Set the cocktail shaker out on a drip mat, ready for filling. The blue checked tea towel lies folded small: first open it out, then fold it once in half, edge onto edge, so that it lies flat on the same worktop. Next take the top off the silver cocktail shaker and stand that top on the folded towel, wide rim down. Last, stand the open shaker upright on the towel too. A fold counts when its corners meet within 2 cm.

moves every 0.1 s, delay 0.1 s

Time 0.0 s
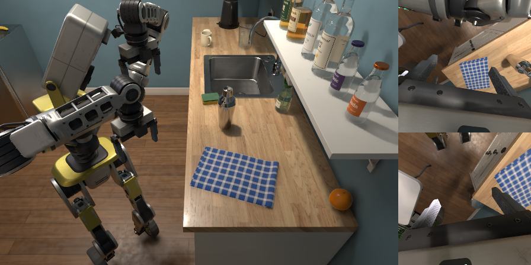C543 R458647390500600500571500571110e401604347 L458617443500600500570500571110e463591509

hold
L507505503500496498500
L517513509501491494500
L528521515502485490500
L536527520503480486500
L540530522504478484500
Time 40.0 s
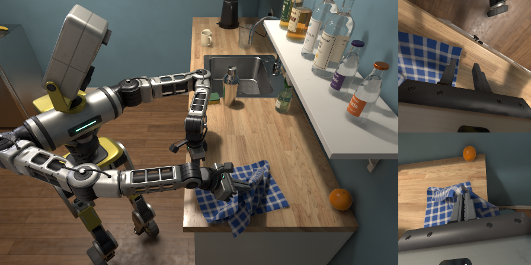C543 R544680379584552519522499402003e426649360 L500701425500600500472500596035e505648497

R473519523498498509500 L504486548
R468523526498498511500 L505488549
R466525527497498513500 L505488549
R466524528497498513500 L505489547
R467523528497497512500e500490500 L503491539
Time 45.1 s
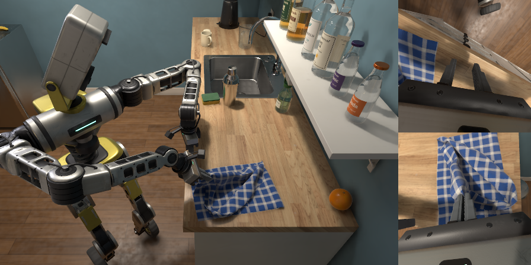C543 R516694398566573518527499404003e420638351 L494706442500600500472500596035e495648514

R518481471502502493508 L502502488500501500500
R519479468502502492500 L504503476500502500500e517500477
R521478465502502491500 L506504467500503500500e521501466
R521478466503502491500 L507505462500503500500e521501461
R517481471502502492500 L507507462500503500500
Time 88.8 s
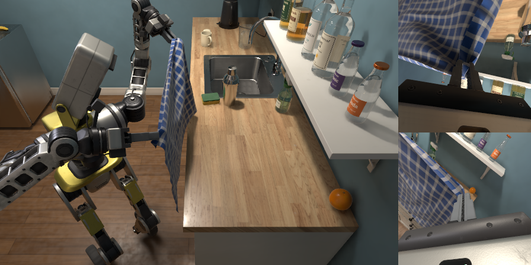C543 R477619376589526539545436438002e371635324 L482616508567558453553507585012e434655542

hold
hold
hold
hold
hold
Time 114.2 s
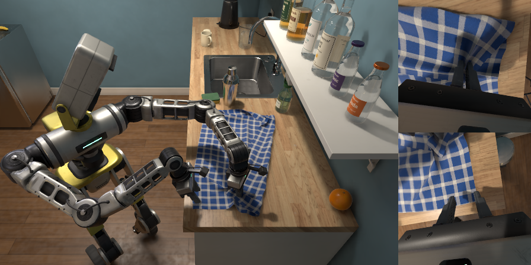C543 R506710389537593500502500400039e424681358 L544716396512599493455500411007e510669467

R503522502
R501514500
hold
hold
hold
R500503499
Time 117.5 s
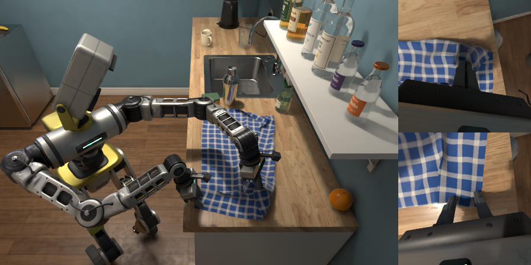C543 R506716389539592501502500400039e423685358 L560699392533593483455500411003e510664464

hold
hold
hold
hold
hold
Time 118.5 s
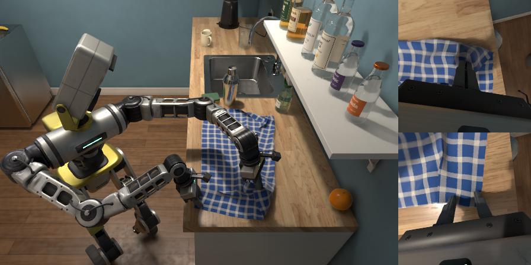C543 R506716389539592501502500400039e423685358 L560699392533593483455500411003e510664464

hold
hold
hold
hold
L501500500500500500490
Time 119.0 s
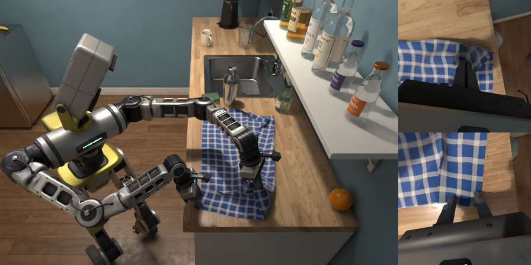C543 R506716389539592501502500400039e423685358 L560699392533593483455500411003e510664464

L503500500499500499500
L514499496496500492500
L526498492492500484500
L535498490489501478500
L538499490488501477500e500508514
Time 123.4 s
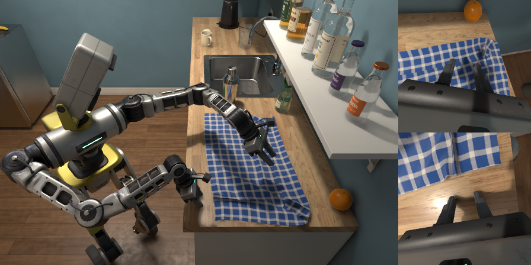C543 R506716389538592501502500400039e423684358 L574686413565571473462500407040e508664489

R521483494500501497500 L520520469501504500500
R530488489500502493500 L524522463500505499500
R537494485500502490500 L526525460500505499500
R539499483500502489500 L525525461500505499500
R533505485500501490500 L521524467500505499500
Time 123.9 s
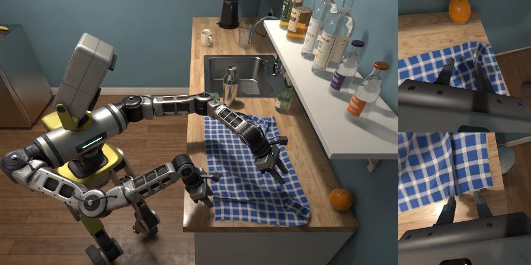C543 R522711383549587500499500400039e427677365 L587698393563571468454500411043e510668468

R524510489500501492500e503497508 L517523474499504499500
R513513494e501499504 L513523483
R505513498 L508524490500501500500
R501511501 L506523495
R500508500 L504522497500500500483
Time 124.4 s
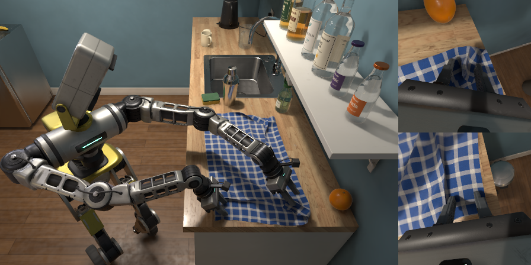C543 R529715380555583499499500400039e428677368 L593711385561571466451500413043e509673455

R500509500500500500500 L503514498
hold
hold
L501501500500500500486
L501501500
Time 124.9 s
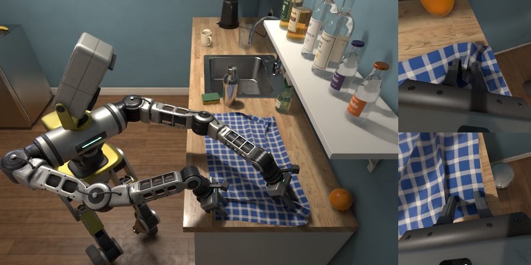C543 R529715380556583499499500400039e428677367 L594714384562571465451500413013e509674453

L501501500500500500494
L501501500500500500494
hold
L501502500
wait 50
L502502500
hold
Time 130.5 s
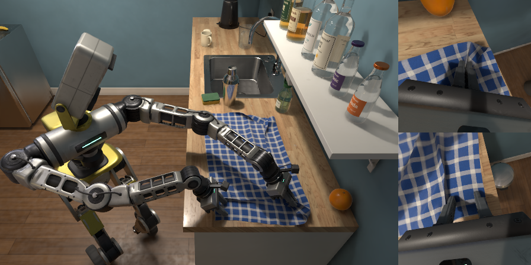C543 R529715380556583499499500400039e428677367 L594714384562570465451500413003e509674454

hold
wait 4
L501501500
R500510500 L501496500
R500511500501501502500 L501489500
R499511500 L501482499499500499500
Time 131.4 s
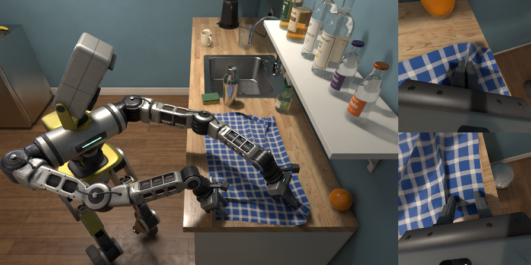C543 R529715380556583499498500400039e428677367 L594712384562571465451500413003e509673454

R498511501 L501479498499500498500
R496511501 L501474498498499497500
R494511500 L501469497498499496500e502485505
R492511499 L503468497497499495500
R489511499 L507468496496499494500
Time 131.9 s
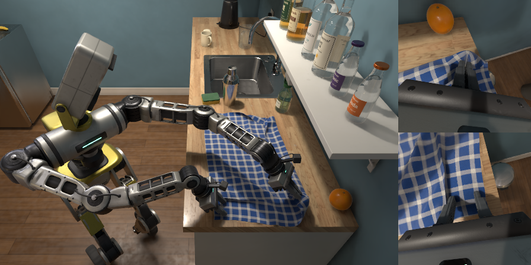C543 R527715381557582499498500400039e427679364 L594697383567565464452500412003e510667456

R487511499 L512469495495499492500
R485511498 L514469494495500490500
R485511498 L514473494495500490500
R486511498 L513478495495500492500
R491511498 L508488497497500495500
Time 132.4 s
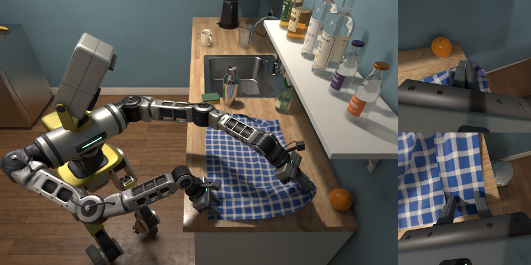C543 R521715381557582499498500400039e423682357 L601681381576550459453500412003e509664454

R495511498 L503496499
hold
hold
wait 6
R491511498 L502514498
R485510499e494502489 L502527497
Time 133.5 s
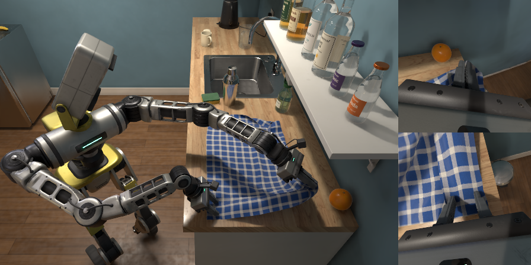C543 R520715381557582499499500400039e422683356 L601682381577549458452500412003e509665454

R482510498e492504487 L502535496
R482510498 L502536496
R483510499 L501535497500500499500
R485509499 L500533497499501498500
R488509499 L499531498499501498500
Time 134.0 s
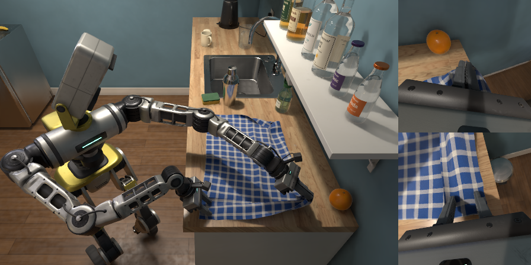C543 R513715381557582499498500400039e418684349 L601698379577548458452500412003e509673454

R490509499 L499530499499500498500
R490509499 L500528498499500498500
R491509499 L500525498499500498522
R493509499 L500515499
L500505499
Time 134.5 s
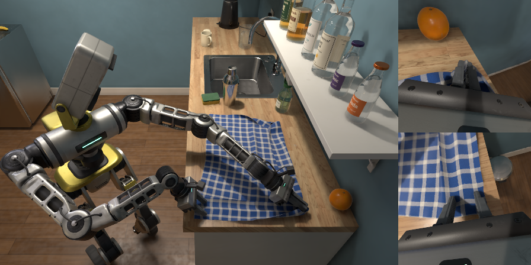C543 R509715381557582499498500400039e416685347 L601712378579544457452500412025e508679453

hold
hold
hold
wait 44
L501501499500500500525
L501500499
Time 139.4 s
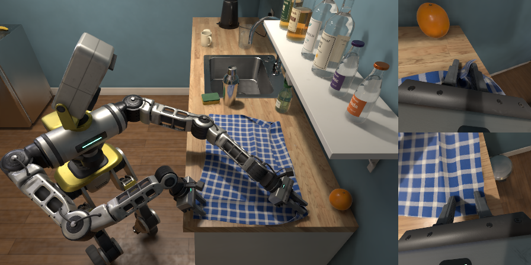C543 R509715381557582499498500400039e416685347 L601712378579544457452500412050e508679453

L500497500
L499488501
L498480501500500500490
L496475503
L494475507501500502500
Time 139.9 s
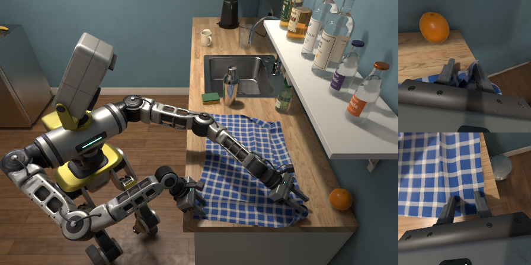C543 R509715381557582499498500400039e416685347 L600705379579544457452500412040e509676457

L487478516503498506500
L479482524505497511500
L474485529506497513500
L473487529507497513500e501483528
L477490524506497511500
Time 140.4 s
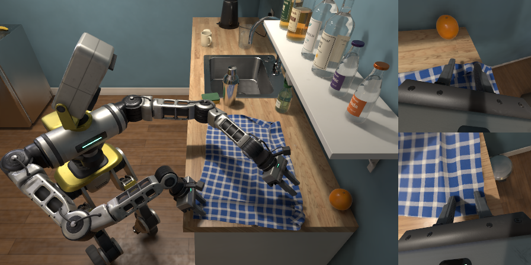C543 R509715381557582499498500400039e416685347 L588695391571560465456500410040e510668471

L483493518504498508500
L492498510503499505500
L498500503
hold
hold
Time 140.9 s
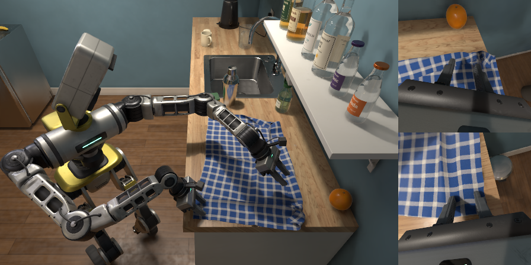C543 R509715381557582499498500400039e416685347 L584693396567567469458500409040e510666474

R499502499 L495501512500499502500
R498496498500500504500 L488501525500498504500
R496494497500501512500 L481500539501497506500
R493494497501501519500 L476499546502496507500
R493501498501501518500 L474499550502496508500
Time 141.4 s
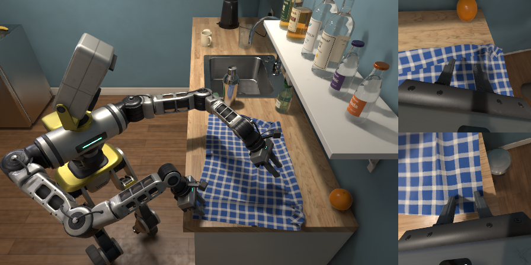C543 R507714380543590499497500400039e420680351 L576692411563572472461499408040e508666488

R494507499501501512500 L474500551502496509500
R497506499500500506500 L474500551502496509500
R499502500500500502500 L473500552502496509500
L473500552502496509500
L473500552502496508500
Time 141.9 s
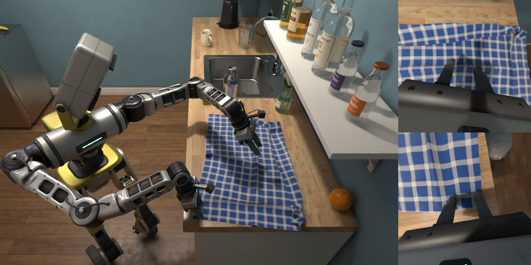C543 R506715379532595500497501400039e422678354 L562692438553582479469496405040e498666510

L473501552502496508500
L473502552502496509500
L473504551502496509500e470503531
L473505551502496509500e468505529
L473507552502495508500e467506526
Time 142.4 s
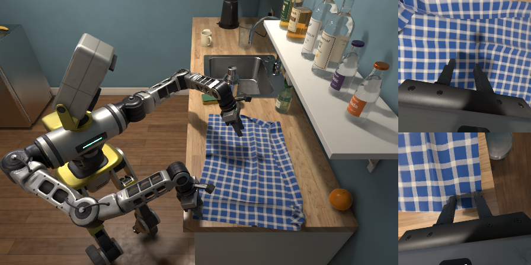C543 R506716379532595499497501400039e422678354 L546694468541590486477495403040e482667527

L473508552503495508500e465504525
L473509552503495508500e464505520
L474510551503496508500e465504518
L474511551503496508500e464504516
L474511550503495508500e465503513
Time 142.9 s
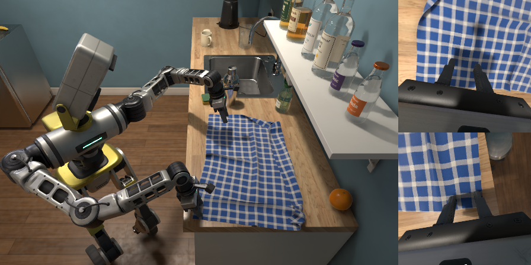C543 R506716379532595499497501400039e422678354 L532699495529596493486497401040e462669538

L475512547503495508500e468503510
L477515543503495507500e470502508
L484521531502497505500e477503505
L491525518e483504503
L496526508e490504501
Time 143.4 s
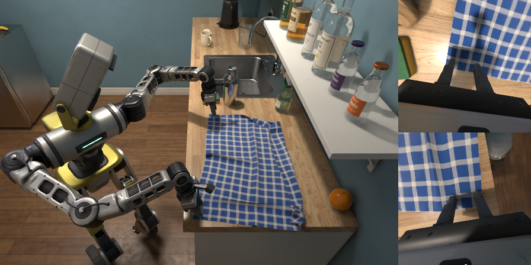C543 R506715379532595499497501400039e422678354 L523708511521598498492499400040e448671542

L498524502
L500514499
L500505500
hold
hold
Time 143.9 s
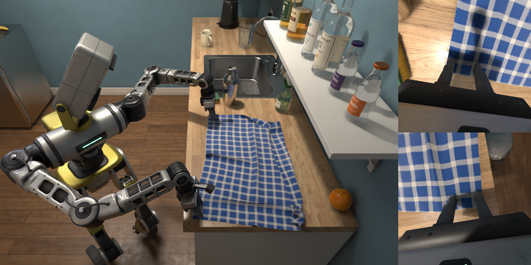C543 R506716379532595499497501400039e422678354 L523714512521598498492500400040e446672542

hold
hold
L500499500
L500498500
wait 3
R500502500 L500504500
R499504500499500498500 L501511502
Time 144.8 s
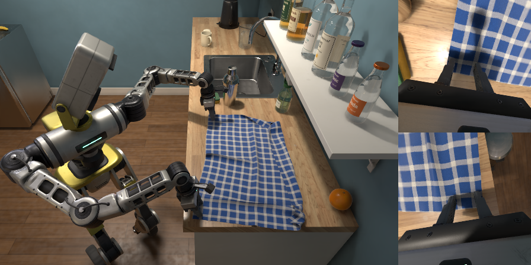C543 R506716379532595499497501400039e422678354 L523714512521598498492500400040e446672542

R499505500 L501513502
R499505500 L500509501
hold
R500506500 L500506501
L500505501
hold
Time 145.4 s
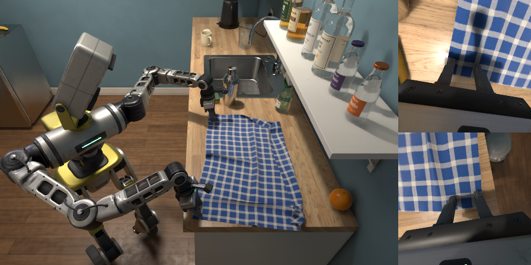C543 R505716379535594499497500400039e421678353 L523716512522598498492500400040e446672542

R500506501500500501490 L500504499500500501490
R500505504 L500504497
R500505506500500501490 L500504495500500501490
R500506507 L500503494
R501505507 L500503494500500501490
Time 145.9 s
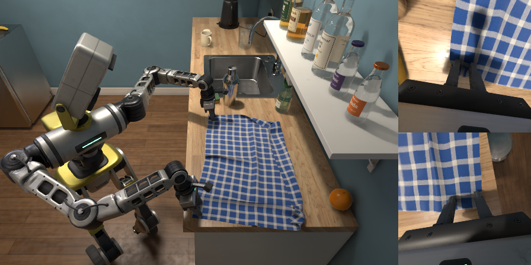C543 R505716381535594499497500400029e422679354 L523716511521598498492500400020e447671542

R501505506500500501490 L500503493
R501505505500500501490 L500504494500500500497
R500505504500500500490 L500504495
R500505504500500500490 L499504496
R500505503500500501490
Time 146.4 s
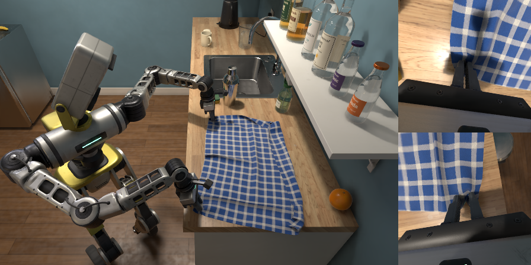C543 R505716383535594498496500400019e422678355 L523716508521598499492500400006e447671542

hold
R501505501500500501497
L500504499
R501505501501500500505
hold
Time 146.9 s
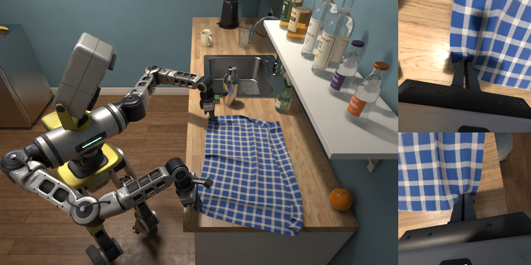C543 R506716384535594498496500400004e423678355 L523716508522598499492500400006e447671542

hold
R500505500500500501497
hold
R500505500500500501505
hold
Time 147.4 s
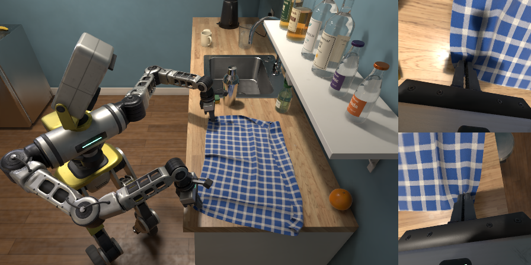C543 R505716384535594499497500400004e422678355 L523716508521598499492500400006e447671542

hold
hold
R501505500500500501495 L500504499499500501495
hold
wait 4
R500498500 L500496500
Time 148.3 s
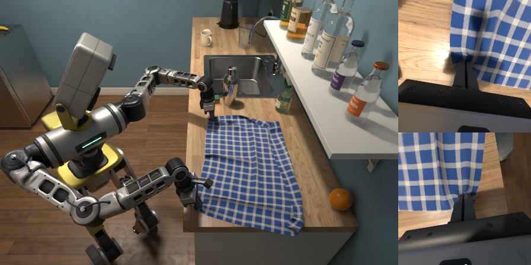C543 R505716384534594499497500400002e423678355 L522716508521598498492499400002e447671542

R500490500500500500500 L500488500
R498481500501499498500 L497480500499500499500
R495474499502499496500 L492475501498500497500e491503501
R493467499503499493500 L487467503496499496500e487505501
R491460499503499490500 L484460504495499495500e483506502
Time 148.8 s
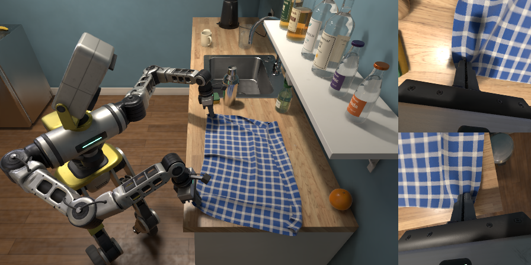C543 R504705384540592501498502400002e421675351 L520705509524597495493496400002e444672542

R489457498503499489500 L482456504494499494500
R489456498504498489500 L481455504494498494500
R489456498504498489500 L481455505494498494500
R489456498504498489500 L481456504494499494500
R489455499504498489500 L482456504493499494500
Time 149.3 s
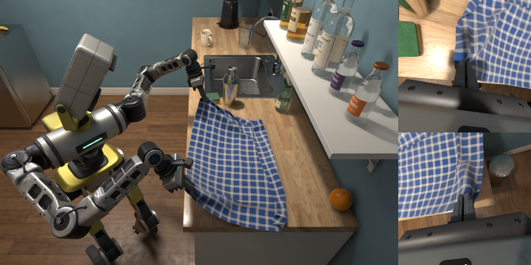C543 R498681383558581509502509400002e414671341 L510681511536592485494486401002e437673543

R490455499504498489500 L482456504493499493500
R490455499504499490500 L482455505494498493500e500496500
R490454498503499491500e495488494 L482454504496498492500e500493501
R490454498502499492500 L484454504497499490500
R490455498501500493500 L484455504499499489500
